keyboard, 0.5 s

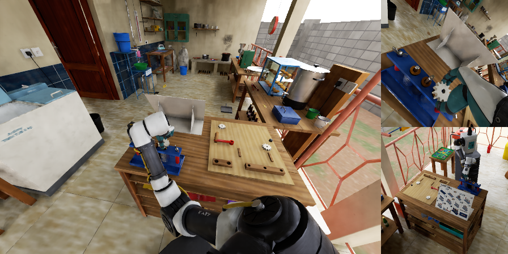R -121 461 457, 0 100 0, -2 0 100, 46, tips 14 15 125, 24 76 125, 7 76 125, -10 43 56, -22 42 51. Base. Head -40 36. Camera 1432, 2 62 79, 100 -3 0

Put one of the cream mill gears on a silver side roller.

> f17 x15
